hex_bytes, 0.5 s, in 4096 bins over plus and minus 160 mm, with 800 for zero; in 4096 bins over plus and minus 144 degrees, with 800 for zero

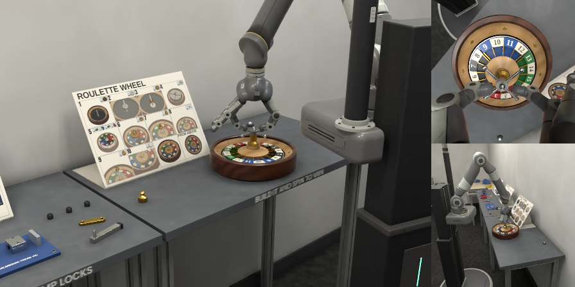R 120 580 1690, -1 100 0, -100 -1 5, 34, tips 0 -30 158, 30 124 157, 0 27 160, -30 122 159. Base. Camera 701, 0 35 94, 100 0 0

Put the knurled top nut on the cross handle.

A41A756688018006FCC5D8008008008008008008008008008007F480C800800800
